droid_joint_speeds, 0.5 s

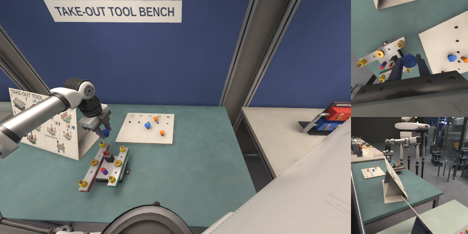R joints -60 104 89 106 77 87 87, 721 50 168, 1 0 -100, 73 -69 0, 35. Torso joints 683. Base. Camera 241 -40 628, 62 -35 -70, -49 -87 0

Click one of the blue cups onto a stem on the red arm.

[-0.66, 0.00, -0.16, 0.47, -0.05, 0.02, 0.17, 0.76, 0.000, 0.000, 0.000, 0.000]
